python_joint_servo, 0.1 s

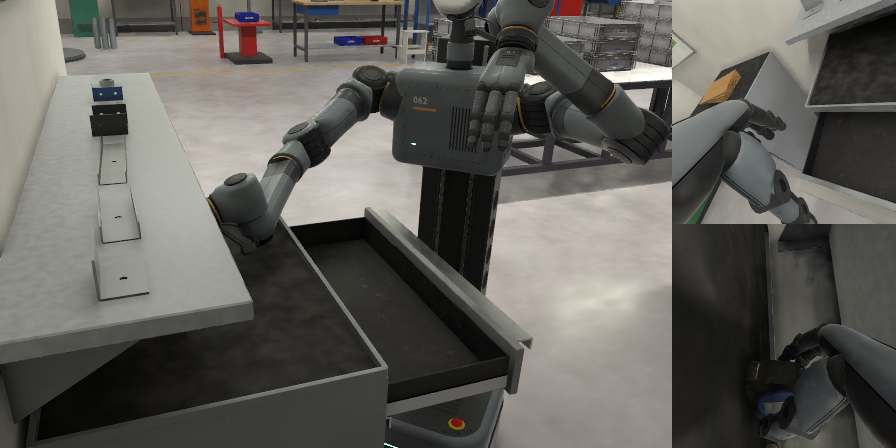R joints 67 25 -52 32 -6 -52 35, 856 -336 996, 24 -74 -63, 95 5 30, 66, tips 17 6 124, 27 88 125, 6 89 125, -16 88 121. L joints 70 60 -26 112 68 -107 53, 570 186 1235, 0 0 -100, -100 0 0, 96, tips 17 13 122, 29 -106 123, 6 -107 125, -18 -107 121. Torso joints 630. Camera 1558 365 1489, -83 -38 -40, -42 91 2
right.servo_j([1.176, 0.429, -0.904, 0.551, -0.108, -0.903, 0.618])
right.gripper.move(0.066)
right.move_thumb(0.017, 0.006, 0.124)
right.move_index(0.027, 0.088, 0.125)
right.move_middle(0.006, 0.089, 0.125)
right.move_ring(-0.016, 0.088, 0.121)
left.servo_j([1.230, 1.049, -0.458, 1.961, 1.190, -1.874, 0.930])
left.gripper.move(0.096)
left.move_thumb(0.017, 0.013, 0.122)
left.move_index(0.029, -0.106, 0.123)
left.move_middle(0.006, -0.107, 0.125)
left.move_ring(-0.018, -0.107, 0.121)
torso.move(0.630)

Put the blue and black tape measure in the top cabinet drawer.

right.servo_j([1.176, 0.428, -0.904, 0.550, -0.108, -0.903, 0.619])
right.gripper.move(0.060)
right.move_thumb(0.017, 0.009, 0.124)
right.move_index(0.027, 0.083, 0.125)
right.move_middle(0.006, 0.083, 0.125)
right.move_ring(-0.016, 0.083, 0.121)
